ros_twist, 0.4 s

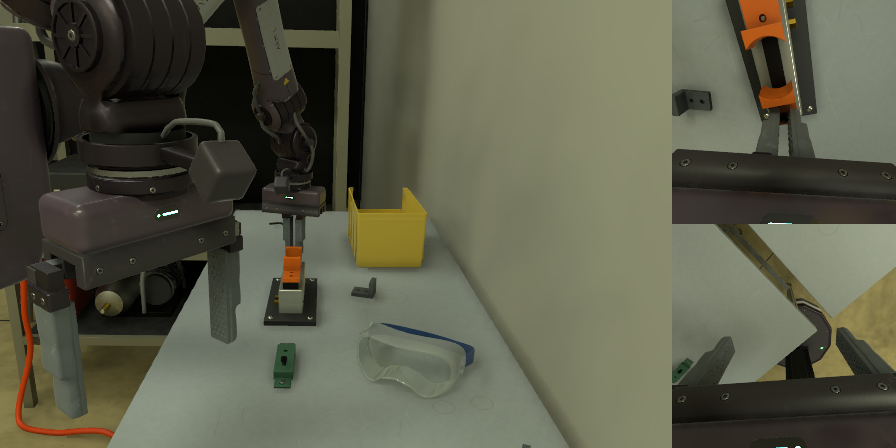R 441 48 254, 0 0 -100, 0 -100 0, 110. L 55 612 89, 0 0 -100, -92 -40 -1, 9. Base. Camera 751 -150 460, -59 75 -30, 78 62 2

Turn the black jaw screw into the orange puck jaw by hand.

right_twist: {linear: {x: 0.000, y: 0.000, z: 0.000}, angular: {x: 0.00, y: 0.00, z: 0.00}}
right_gripper: {position: 0.110}
left_twist: {linear: {x: 0.002, y: 0.000, z: 0.000}, angular: {x: 0.00, y: -0.01, z: -0.58}}
left_gripper: {position: 0.008}
cmd_vel: {linear: {x: 0.000, y: 0.000}, angular: {z: 0.000}}
